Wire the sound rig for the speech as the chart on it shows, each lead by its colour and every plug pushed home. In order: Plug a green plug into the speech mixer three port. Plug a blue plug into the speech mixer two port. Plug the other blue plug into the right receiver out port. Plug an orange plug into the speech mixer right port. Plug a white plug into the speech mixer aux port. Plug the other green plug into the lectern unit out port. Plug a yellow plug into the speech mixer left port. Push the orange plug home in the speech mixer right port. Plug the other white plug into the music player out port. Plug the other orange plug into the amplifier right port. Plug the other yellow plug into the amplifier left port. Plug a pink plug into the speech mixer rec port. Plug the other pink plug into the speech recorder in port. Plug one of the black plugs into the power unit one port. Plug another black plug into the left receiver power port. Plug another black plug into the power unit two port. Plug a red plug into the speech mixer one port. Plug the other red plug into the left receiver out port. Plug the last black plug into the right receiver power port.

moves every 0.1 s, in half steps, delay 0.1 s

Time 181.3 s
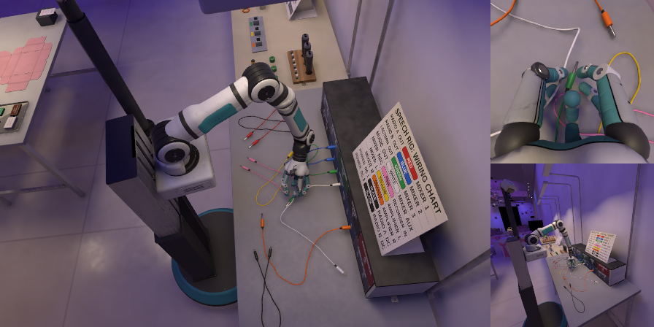C557 R509831418476574437466554577028t500475647i524492647m512516647r512483593l466489647e487691444

Rl490497500
Rl490497500
Rl491497499
Rl490497499
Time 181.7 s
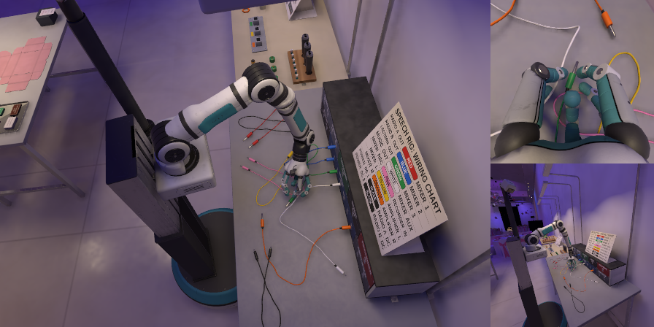C557 R509831418476574437466554577028t500475647i524492647m512516647r512483593l455485647e487691444

Rl491497499
Rl494498500
hold
hold
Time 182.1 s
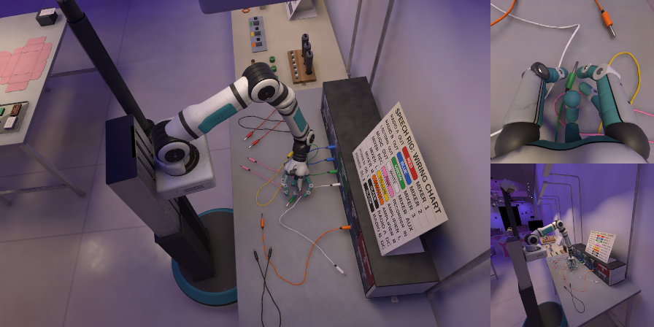C557 R509831418476574437466554577028t500475647i524492647m512516647r512483593l444482647e487691444

hold
hold
hold
Rm499499500l508502500
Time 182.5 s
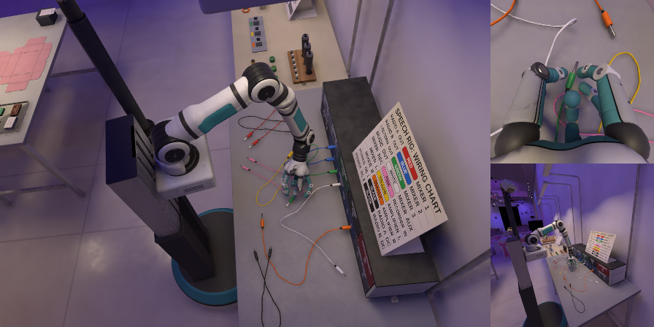C557 R509831418476574437466554577028t500475647i524492647m512516647r512483593l444482647e487691444

Rl508502502
Rl505502502
Rl505502502
Rl505502502
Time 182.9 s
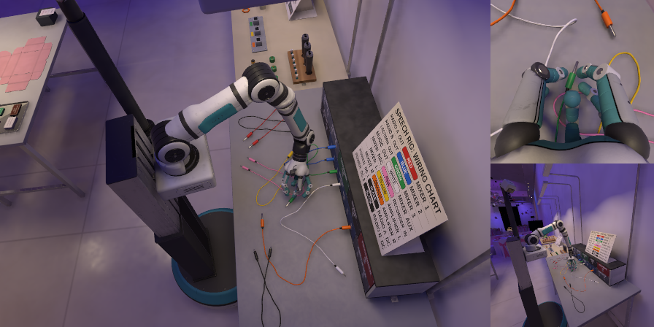C557 R509831418476574437466554577027t500475647i524492647m511515647r512483593l450484649e487691444

Rl506502502
Rl507502501
Rl508503500
Rl509503500
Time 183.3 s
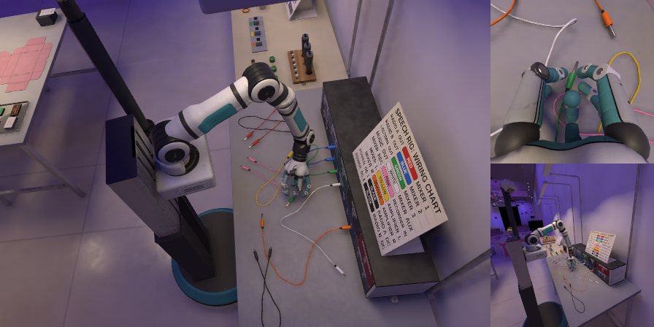C557 R509831418476574437466554577027t500475647i524492647m511515647r512483593l456486650e487691444

Rl509503499
Rl509503499
Rl509503499
Rl508502497
